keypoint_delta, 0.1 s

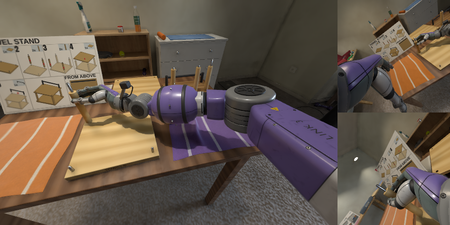R -305 223 343, -93 0 -37, -37 0 93, 17, tips 15 29 124, 21 61 125, 4 61 125, -13 62 121. L -454 57 23, 0 100 0, 21 0 -98, 96, tips 15 12 123, 21 -106 124, 4 -106 125, -13 -107 122. Base. Head -12 40. Camera 349, 0 64 77, 100 0 0

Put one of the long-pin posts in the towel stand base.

R500497500495500513505500487t501515496i500493498m501496498r500499499 L500500500
